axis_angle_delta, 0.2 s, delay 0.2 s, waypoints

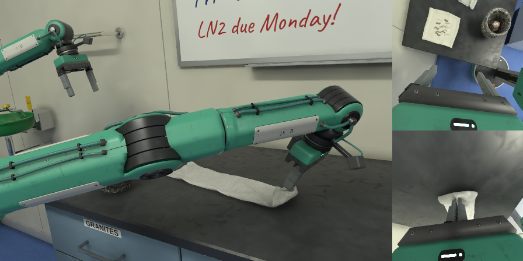R 574 -742 902, 9 46 -88, -98 21 2, 3. L 620 -18 1106, 2 -31 -95, -100 -8 0, 100. Camera -113 -935 1228, 81 52 -26, 52 -85 -8

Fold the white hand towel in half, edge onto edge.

right position: -0.1 0.1 0.0; gripper: 0.0
left position: 0.0 0.0 0.0; rotation: -0.99 0.12 0.02 0.4
